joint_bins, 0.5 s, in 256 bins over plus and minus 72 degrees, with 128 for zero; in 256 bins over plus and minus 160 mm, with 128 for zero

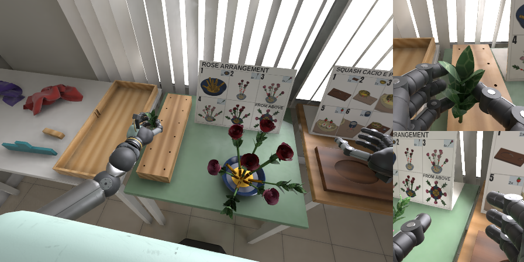R joints -19 39 34 116 -52 -6 141, 539 -409 254, 85 36 -38, 38 -93 -2, 66, tips 0 -43 145, 23 41 146, 0 41 146, -23 41 146. L joints -12 43 -26 119 26 -32 115, 567 283 162, 95 0 -32, -3 -100 -9, 28, tips 0 23 144, 23 -19 146, 0 -22 147, -23 -10 146. Torso joints 781. Base. Camera 125 13 739, 59 11 -80, 18 -98 0

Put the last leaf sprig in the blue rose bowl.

128 128 128 128 128 128 128 135 128 128 128 128 128 128 128 128 128 128 128 128 129 129 129 129 126 126 129 26 128 128 128 128 128 128 128 128 128 128 129 128 128 128 128 128
